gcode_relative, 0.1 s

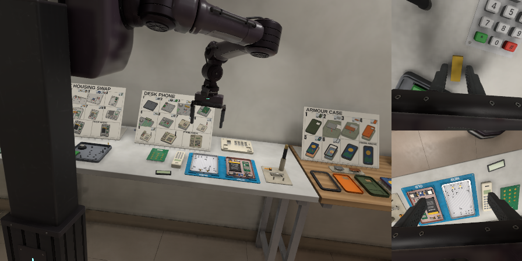R 441 -324 1043, 0 0 -100, 0 100 0, 110. L 459 375 792, 0 0 -100, 81 59 0, 32. Base. Camera -630 -456 1400, 93 15 -34, 19 -98 9

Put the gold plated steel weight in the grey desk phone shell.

T2 G91 G1 X-0.2 Y-0.3 Z0.2 A0.0 B0.0 C0.0 S26.9
